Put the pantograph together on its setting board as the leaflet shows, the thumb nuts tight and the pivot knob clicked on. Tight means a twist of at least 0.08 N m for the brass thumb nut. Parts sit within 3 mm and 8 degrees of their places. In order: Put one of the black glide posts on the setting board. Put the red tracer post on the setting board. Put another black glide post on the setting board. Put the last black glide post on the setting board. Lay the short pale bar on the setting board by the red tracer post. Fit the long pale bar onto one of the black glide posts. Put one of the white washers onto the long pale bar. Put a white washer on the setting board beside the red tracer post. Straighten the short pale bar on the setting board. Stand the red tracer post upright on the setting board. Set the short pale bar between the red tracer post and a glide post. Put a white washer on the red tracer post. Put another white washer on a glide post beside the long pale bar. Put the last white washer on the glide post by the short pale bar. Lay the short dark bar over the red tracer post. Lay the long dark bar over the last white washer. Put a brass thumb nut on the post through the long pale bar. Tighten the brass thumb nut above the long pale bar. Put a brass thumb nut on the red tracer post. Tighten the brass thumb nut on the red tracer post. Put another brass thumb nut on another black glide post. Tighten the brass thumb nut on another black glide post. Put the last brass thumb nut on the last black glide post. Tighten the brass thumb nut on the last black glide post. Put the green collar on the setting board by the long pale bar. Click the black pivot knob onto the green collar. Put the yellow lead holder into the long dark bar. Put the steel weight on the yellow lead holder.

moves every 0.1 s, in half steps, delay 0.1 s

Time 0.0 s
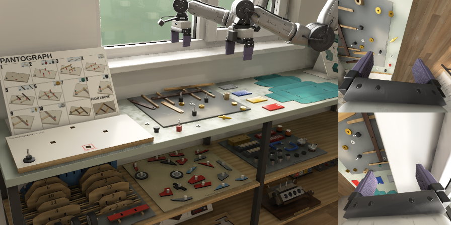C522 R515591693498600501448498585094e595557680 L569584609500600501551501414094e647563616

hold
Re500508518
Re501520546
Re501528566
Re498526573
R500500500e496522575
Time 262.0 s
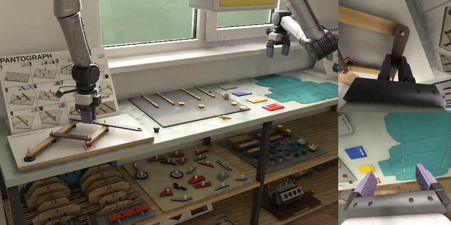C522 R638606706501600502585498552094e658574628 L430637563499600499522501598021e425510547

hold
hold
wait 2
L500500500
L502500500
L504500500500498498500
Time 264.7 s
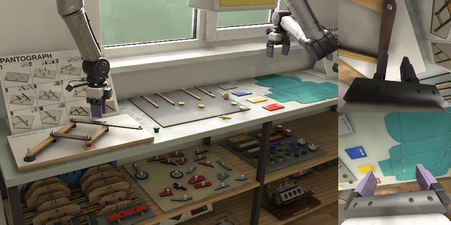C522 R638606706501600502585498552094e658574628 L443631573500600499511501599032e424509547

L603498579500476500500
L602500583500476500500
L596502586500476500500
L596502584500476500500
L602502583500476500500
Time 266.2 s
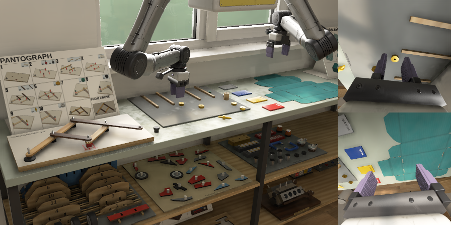C522 R638606707501600502585498552094e658574628 L516635635499600498451501587037e470582567

L518512514500496500500
L507506505
hold
hold
hold
L498506498502500500500
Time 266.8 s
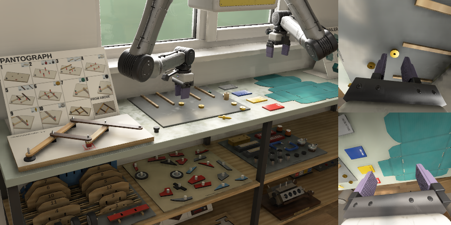C522 R638606707501600502585498552094e658574628 L518637637499600498449501586037e473583569

L498512498
L498524498502500498500
L498532498
L498534498
L500530500
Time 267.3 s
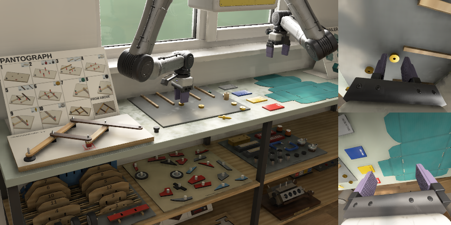C522 R638606707501600502585498552094e658574628 L517643636500600500449500586037e473583568

L502522502
L500512502
hold
hold
L500500500500500500463
hold
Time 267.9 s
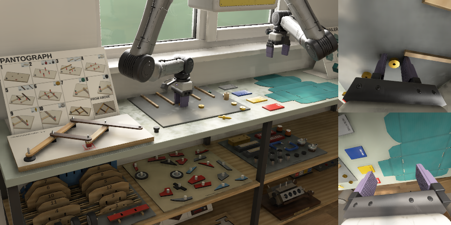C522 R638606707501600502585498552094e658574628 L518646637500600500449500586037e474584569

hold
hold
hold
hold
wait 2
L500492498
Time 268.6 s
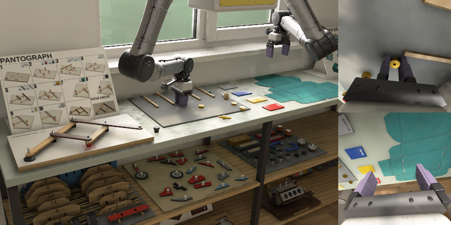C522 R638606707501600502585498552094e658574628 L518646637500600500449500586023e474584569

L496484496500498500500
L487470489500488500500
L476456479500478500500
L459444460500464500500
L444440448500452500500
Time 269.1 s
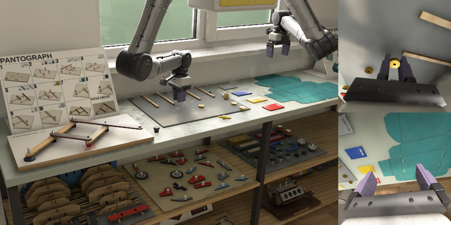C522 R638606707501600502585498552094e658574628 L513637632500600500437500577023e471580562

L429448435500438500500
L418460428500430500500
L409476423500426500500
L407488420500424500500e476416410
L409496417500422500500
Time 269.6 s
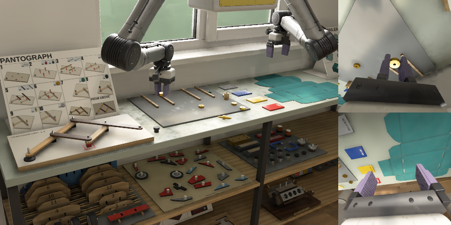C522 R638606707501600502585498552094e658574628 L491628614501600500403501525023e463562538

L414500417498420500500
L415502419498420502500
L415500421500422502500
L413498423500422500500
L409498423500422500500e519436454
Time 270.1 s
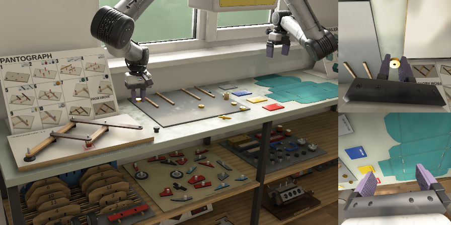C522 R638606706501600502585498552094e658574628 L468628593501600500411501455023e461540522

L407500424500422502500e533450456
L409502419500420502500e540462461
L409502417498420500500e567494465
L409500417498422500500e606536472
L410502415500422502500e624572491
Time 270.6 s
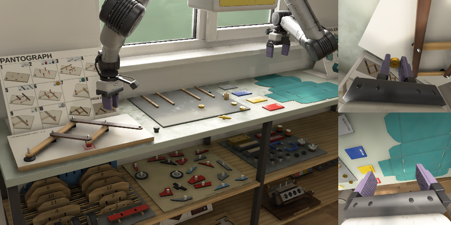C522 R637606706501600502585498552094e658574628 L442627571501600500463501407023e476535512

L412504415500422502500e613594518
L410504417500422500500e570586533
L411502423500422500500e520560534
L411504423498422500500
L415508423498424500500
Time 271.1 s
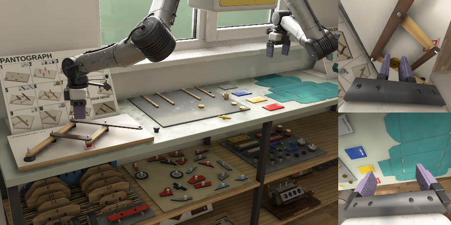C522 R638606707501600502585498552094e658574628 L419628549500600501533501406023e489552518

L424510432498434500500
L436510445498446500500
L454510463500462500500
L474508479500476500500
L489506493
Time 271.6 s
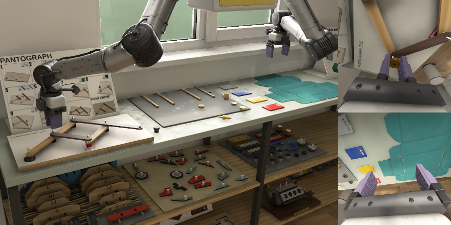C522 R637606706501600502585498552094e658574628 L405630535499600501571501429023e482556523

hold
hold
hold
L500502502
L500504504498500500500
L501506506
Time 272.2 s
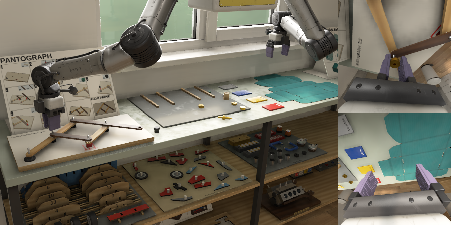C522 R638606707501600502585498552094e658574628 L404631535499600500571501430023e481557524

L498508504
L498508500
L498508496
L498508496
L498508498
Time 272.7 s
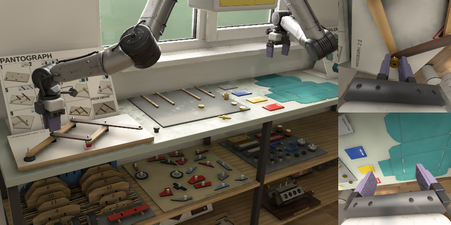C522 R638606707501600502585498552094e658574628 L404633535499600500571500430023e480558525

L500506500
L500508500
L500510500
hold
hold
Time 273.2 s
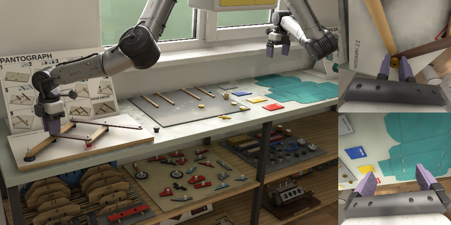C522 R638606707501600502585498552094e658574628 L404635535500600500571500430023e480558526

hold
L500504500500542502500
L502504500500584500500
L502504500498604500500
L502504500498606500500
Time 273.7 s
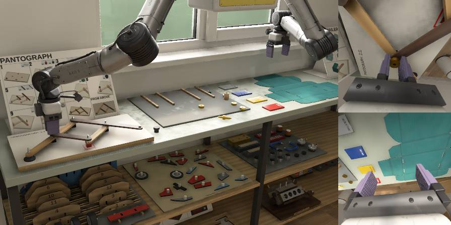C522 R637606706501600502585498552094e658574628 L404635536499600500531500405023e478554523

L502504500500606500500
L502504500500606498500
L502502500500606498500
L502502500500606498500
L502502500500606498500
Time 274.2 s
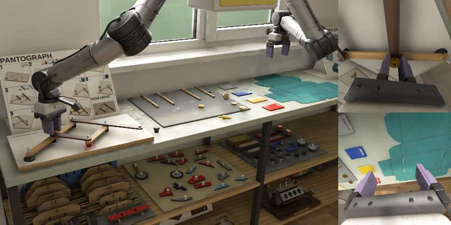C522 R638606706501600502585498552094e658574628 L404635536500600500441500420023e472545519

L502502500498606498500
L502502500498604500500
L502502498500604500500
L502502498500604498500
L502502498498606498500e490492501
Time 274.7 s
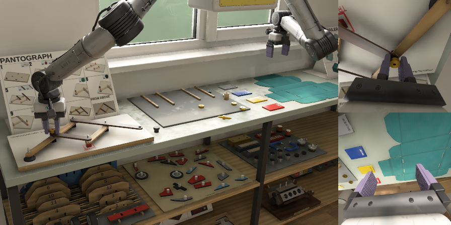C522 R638606707501600502585498552094e658574628 L404635537501600500400501502023e467538518

L502502500498604498500
L502502500500604498500e494496501
L502502500500606498500e500504502
L502502500500606500500
L502502500500604500500
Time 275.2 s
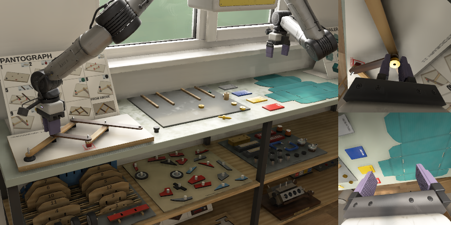C522 R638606707501600502585498552094e658574628 L405635536500600499443501582023e466537518

L502502498498598498514
L502502498498562498509
L502502498500524500500
L500500500500504500500
L498500500500492500500
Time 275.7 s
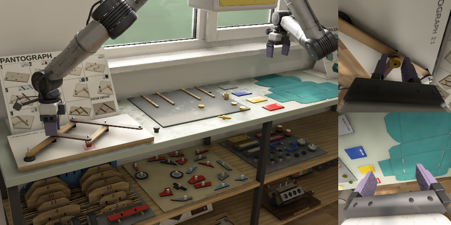C522 R638606706501600502585498552094e657574628 L406635536500600498487502599033e463534518

L498500500500454500500e514518500
L500500500500414500500e536544502
L502502500500392500500
L502502502500388502500
L498500500498388502500
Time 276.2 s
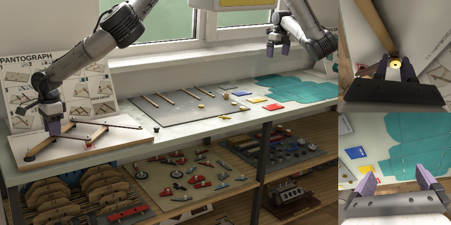C522 R638606707501600502585498552094e658574628 L405635536501600499425501566032e470542518

L498500500500388500500
L500500502500388502500
L500500502500388502500e528538513
L500500500500388500500
L500500500500388500500
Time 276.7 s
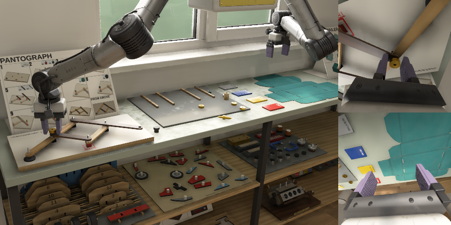C522 R638606707501600502585498552094e658574628 L404635537501600500404501470032e476551521

L500500500500388502500
L500500500500386502500
L500500500500388500500
L498500500500388500500
L498500500500388502500e513532525
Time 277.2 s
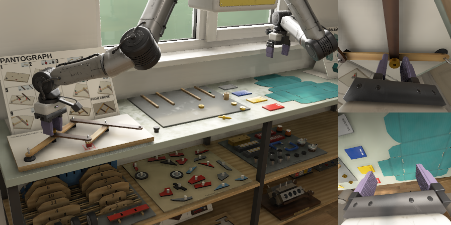C522 R638606707501600502585498552094e658574628 L404635536500600500475500403032e481561527

L500500500500388502500
L502500500500388500500
L500500502500388500500
L500500502500388500500
L500500500498388502500
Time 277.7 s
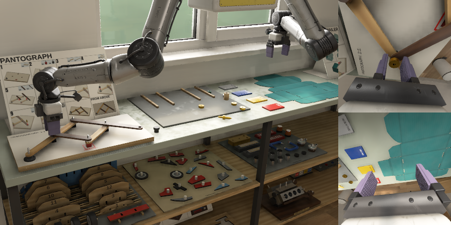C522 R638606707501600502585498552094e658574628 L404635535499600500576501436032e485570536

L500500500498388502500
L500502500500388500500
L500502500500388500500
L500500500500388502500
L500500500500390502500
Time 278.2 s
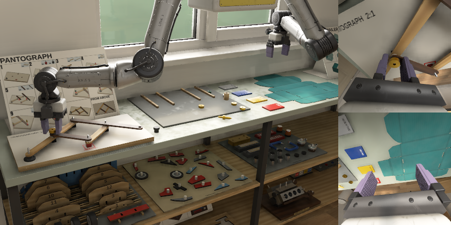C522 R638606706501600502585498552094e658574628 L405635535499600499598501522032e485580550

L500500500500396500468
L500502502500434500500
L500500502498474500500
hold
hold
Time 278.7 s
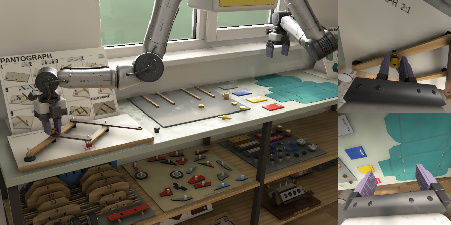C522 R638606706501600502585498552094e658574628 L405635536499600498575502566024e484583558

hold
L500500500500508500500
L500500498500546500500
L500500498500586498500
L500500498500608498500e509470437
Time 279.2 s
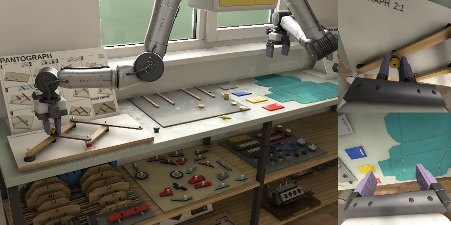C522 R638606707501600502585498552094e658574628 L405635535499600498592502540024e485581554

L498500500500614498500
L500500500500614500500
L500500500502612500500
L500500500502612498500
L500500500500612498500
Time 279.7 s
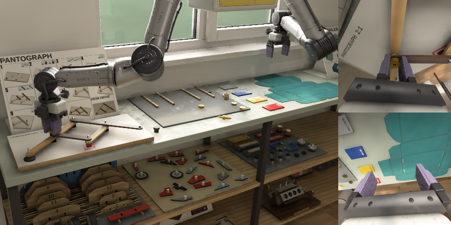C522 R638606706501600502585498552094e658574628 L404635535499600500582501442024e485572539

L500500500500612498500
L500500500500612500500
L500500500500612500500
L500500500500612498500
L500500500500612498500
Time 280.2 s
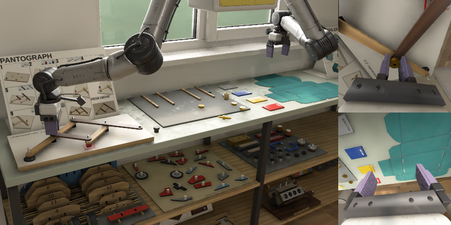C522 R638606706501600502585498552094e658574628 L404635536499600500494500400024e482562528

L502500500500612498500
L502500500500612500500
L502500500500612498500
L500500500500612498500
L502500500500612498500
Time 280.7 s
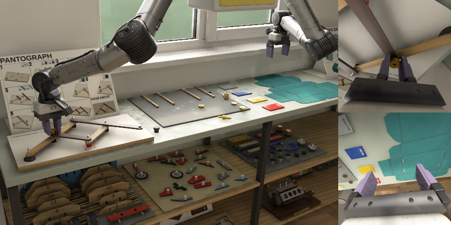C522 R638606706501600502585498552094e658574628 L404635537501600500412500453024e476551522

L502500500500612498500
L502500500500612498500
L502500500500614498500
L502498500500612500500
L502498500500612498500
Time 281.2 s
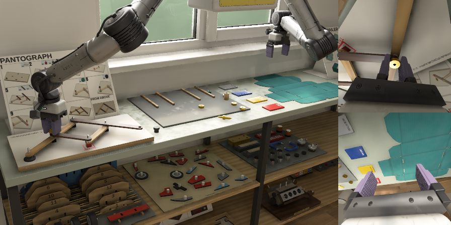C522 R637606707501600502585498552094e658574628 L405635537500600499413501550024e470543518

L502500500500612498500
L500500500500614498500
L500500500500606498515
L502498498498568500508
hold
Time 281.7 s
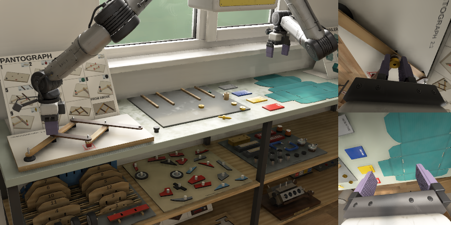C522 R637606707501600502585498552094e658574628 L405635536500600498485502599027e464536518

L502500500500504500500
L498500502
hold
hold
hold
hold
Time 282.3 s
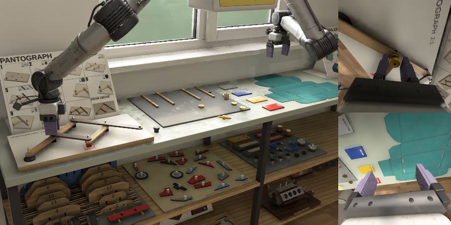C522 R638606707501600502585498552094e658574628 L405635536500600498487502599032e464536518

hold
L500500500500454500500
L500502500500410500500
L502502500500388500500
L502500502500388502500
L500500502500388502500
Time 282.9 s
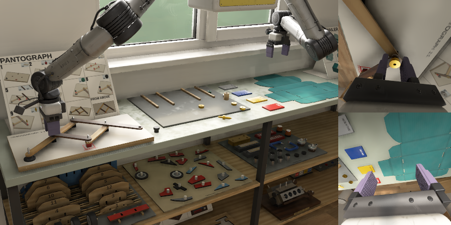C522 R638606707501600502585498552094e658574628 L405635536501600499432502573032e468541518

L500502500500388502500e527536509
L500502500500388500500
L500500500500388500500
L498500500500386502500
L500500500500388502500
